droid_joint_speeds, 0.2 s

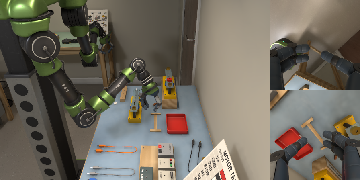R joints -38 10 112 -37 -101 -126, 470 1 141, 1 1 -100, -86 51 0, 33, tips 0 -26 145, 12 25 147, -12 25 146. L joints 95 22 94 35 -95 127, 100 759 142, 0 0 -100, 85 53 0, 22, tips 0 20 130, 12 -19 130, -12 -19 131. Torso joints 596. Base. Camera 499 -1005 851, -9 85 -51, 100 7 -5

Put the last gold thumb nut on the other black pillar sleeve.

[0.40, 0.21, -0.31, -0.01, 0.02, 0.17, 0.74, 0.000, 0.000, 0.000, 0.000, 0.000, 0.000, 0.000, 0.000, 0.000, 0.00, 0.00, 0.00, 0.00, 0.00, 0.00, 0.82, 0.000, 0.000, 0.000, 0.000, 0.000, 0.000, 0.000, 0.000, 0.000, 0.000, 0.000, 0.000, 0.00]
